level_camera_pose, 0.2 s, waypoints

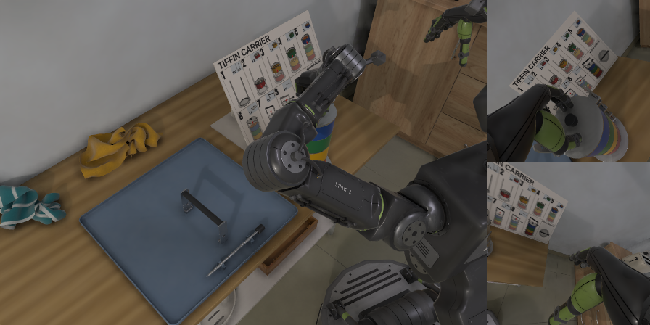R 493 548 859, 0 100 0, -40 0 91, 96, tips 15 -12 123, 21 106 124, 4 106 125, -13 107 122, -28 104 102. L 180 665 793, 2 100 2, 39 1 -92, 48, tips 15 -16 124, 24 -77 125, 6 -79 125, -10 -41 61, -21 -40 56. Base. Camera 900, -1 75 67, 100 1 0
R623637465500600500460500591096t500500500i500500500m500500500r500500500l500500500 L545666448502600502539501408048t500500500i500500500m500500500r500500500l500500500 B500500500

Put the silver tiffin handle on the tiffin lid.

Lt500501500i501499500m500501500r500500503l500500503
